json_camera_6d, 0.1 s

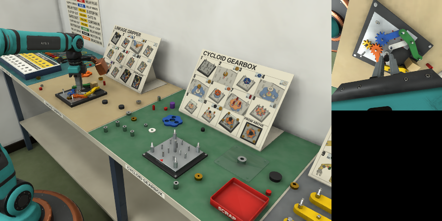R -433 -121 1391, 0 87 50, 1 -50 87, 15. Base. Camera 1498, 0 -87 -50
{"arm": {"position": [-0.433, -0.121, 1.391], "rotation": [-1.000, -0.002, 0.011, 0.011, -0.500, 0.866], "gripper": 0.015}, "base": [0.000, 0.000, 0.000]}

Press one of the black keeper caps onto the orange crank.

{"arm": {"position": [-0.432, -0.118, 1.393], "rotation": [-1.000, -0.003, 0.012, 0.012, -0.501, 0.866], "gripper": 0.000}, "base": [0.000, 0.000, 0.000]}
